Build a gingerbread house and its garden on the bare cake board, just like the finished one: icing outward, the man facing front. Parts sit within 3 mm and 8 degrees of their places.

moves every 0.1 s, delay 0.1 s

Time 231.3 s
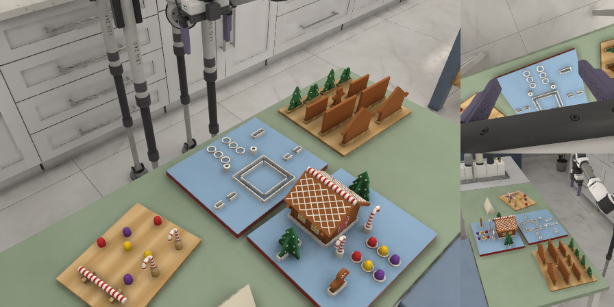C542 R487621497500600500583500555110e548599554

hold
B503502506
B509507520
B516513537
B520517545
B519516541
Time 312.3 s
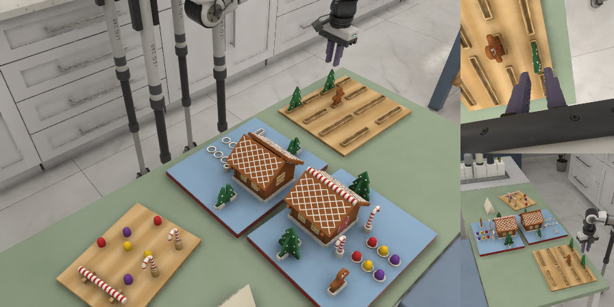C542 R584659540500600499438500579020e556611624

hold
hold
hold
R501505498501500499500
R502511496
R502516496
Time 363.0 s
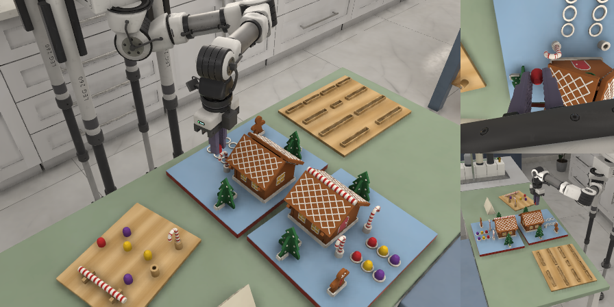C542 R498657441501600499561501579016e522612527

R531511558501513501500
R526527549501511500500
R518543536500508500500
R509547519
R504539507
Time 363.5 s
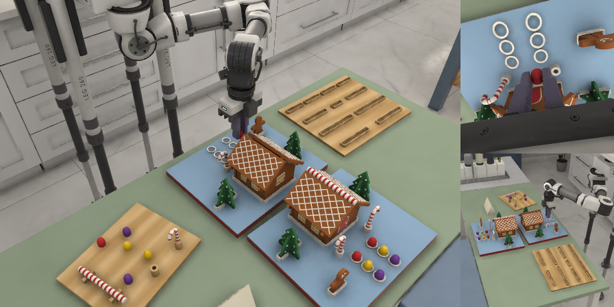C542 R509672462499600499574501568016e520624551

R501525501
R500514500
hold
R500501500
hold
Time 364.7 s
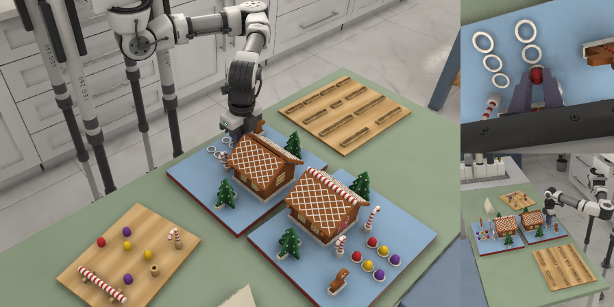C542 R509681463500600500574500567016e520628552

R499504500
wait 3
R500500500500500500515
R500500500500500500511
hold
hold
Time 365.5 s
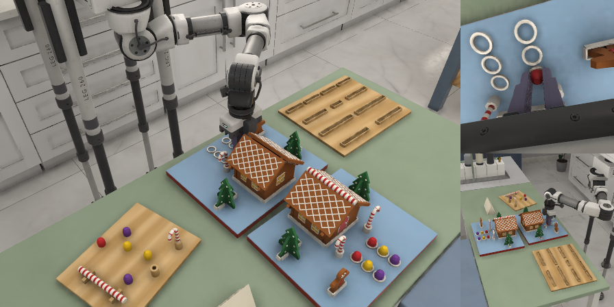C542 R509682463500600500574500567021e520629552

hold
hold
hold
hold
R500491501
R500479500
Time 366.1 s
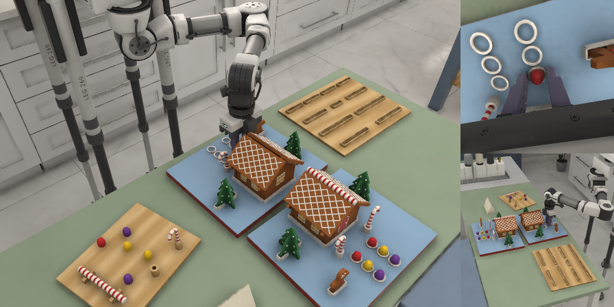C542 R509682463500600500574500567027e520628552

R497461496500499500500
R492450488
R484454473500498500500
R476468458500497500500
R470486448500496500500
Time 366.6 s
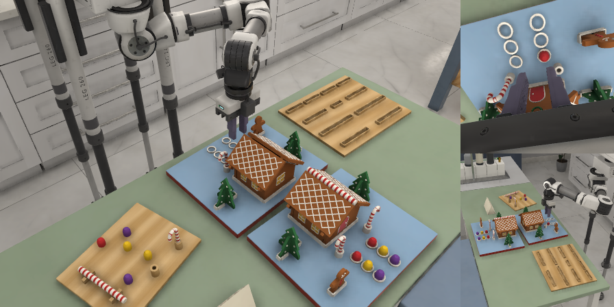C542 R506664458500600499573500568027e521618546

R467499445500495500500
R465507444500495500500
R464509444500495500500
R465511444499495500500
R466512445499495500500
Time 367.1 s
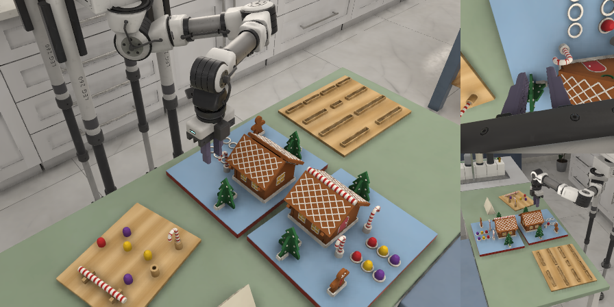C542 R487662428500600501567500575027e521613507

R466512445499495500500
R465511445499496500500
R464511446499496500500
R464511448499495499500
R466510448499495499500
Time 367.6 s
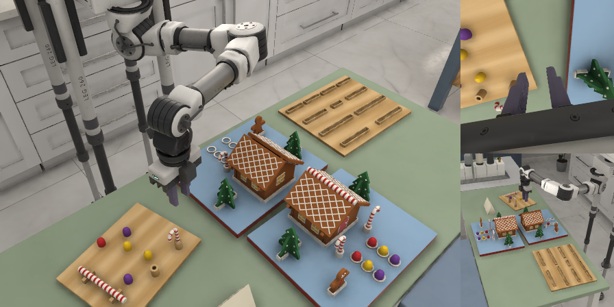C542 R469668400500600500560500580027e509614478

R469511449499496500500
R475512457499497500500
R483513470499497500500
R492511484
R498509494
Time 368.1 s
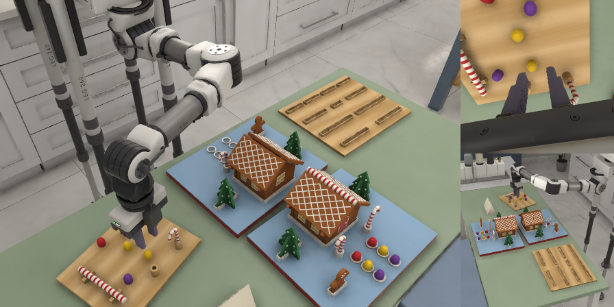C542 R456673380500600500555500584027e495618460

hold
hold
hold
R501506501
R502512502501501500500
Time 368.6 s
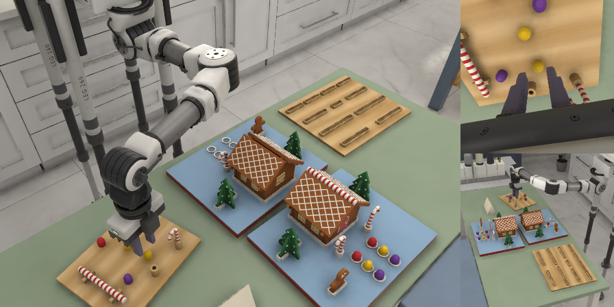C542 R456676379500600499555501584027e496618461

R501518501
R500519500
R499516500
R500511501
R500505501
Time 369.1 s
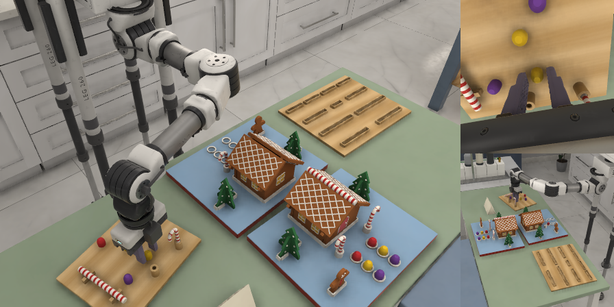C542 R456684379500600500556500583027e496622460

hold
hold
R500500500499500500473
hold
R500500500500500500500
hold
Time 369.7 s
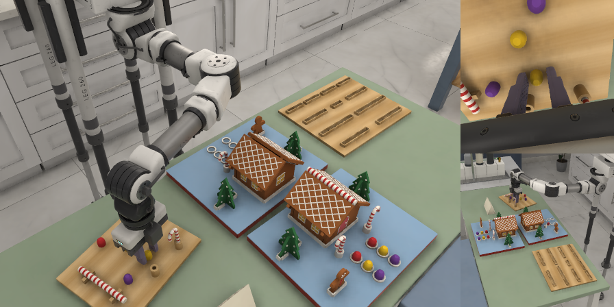C542 R456684380500600499556501583017e496623461

hold
hold
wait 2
R501489502
R503479507
R510471522e517487520
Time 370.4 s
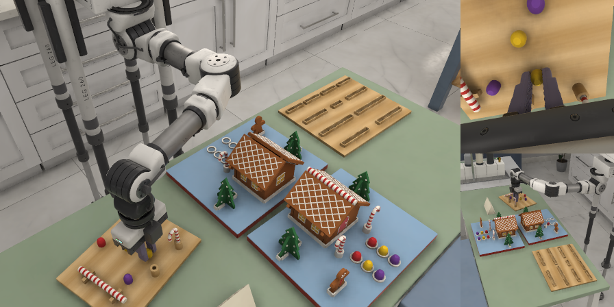C542 R457680381500600499556500583016e497620462

R519471538e528487534
R527474550
R530481556
R531486560501499500500
R532489562
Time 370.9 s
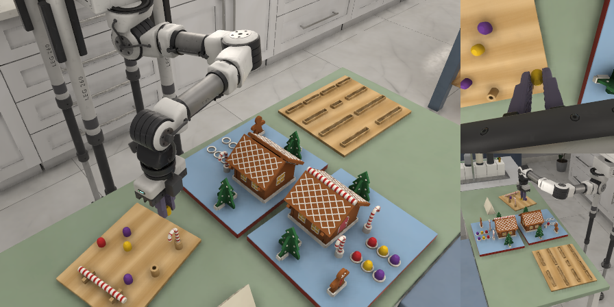C542 R469669405501600499555501583016e513614484

R532489562
R531488561
R531487558
R532489556
R533490557
